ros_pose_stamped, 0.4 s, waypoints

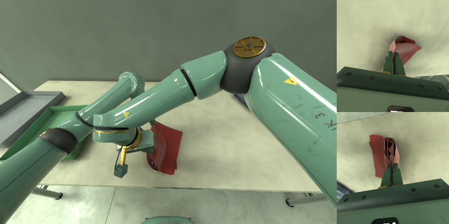R 370 73 899, 18 -27 -95, -5 96 -28, 4. L 514 74 886, -12 -29 -95, 5 -96 28, 4. Base. Head 0 46. Camera 175 0 1307, 70 0 -72, 0 -100 0
right_pose: {position: {x: 0.3698, y: 0.0727, z: 0.8992}, orientation: {x: -0.039, y: 0.986, z: -0.140, w: 0.085}}
right_gripper: {position: 0.0038}
left_pose: {position: {x: 0.5140, y: 0.0737, z: 0.8864}, orientation: {x: 0.987, y: 0.017, z: -0.063, w: 0.145}}
left_gripper: {position: 0.0042}
base: {forward: 0.0000, left: 0.0000, turn_left: 0.000}
head: {pan: 0.000, tilt: 0.798}

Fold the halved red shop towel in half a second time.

right_pose: {position: {x: 0.3695, y: 0.1104, z: 0.8573}, orientation: {x: -0.033, y: 0.985, z: -0.130, w: 0.112}}
right_gripper: {position: 0.0021}
left_pose: {position: {x: 0.5144, y: 0.1117, z: 0.8519}, orientation: {x: 0.990, y: 0.014, z: -0.037, w: 0.134}}
left_gripper: {position: 0.0062}
base: {forward: 0.0000, left: 0.0002, turn_left: 0.000}
head: {pan: 0.000, tilt: 0.799}
